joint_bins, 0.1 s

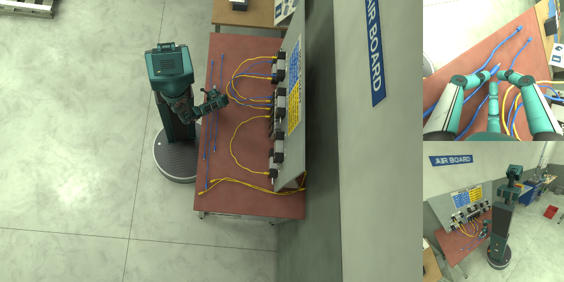R joints -109 3 78 39 -96 -10, -181 280 34, -72 24 -65, -5 92 38, 15, tips 0 -16 153, 14 8 153, -14 8 153. Torso joints 811. Base. Camera 805 -21 2122, -29 9 -95, 22 98 3

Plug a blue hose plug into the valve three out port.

127 129 124 128 131 127 26 128 128 128 128 128 128 128 128 128 128 128 128 128
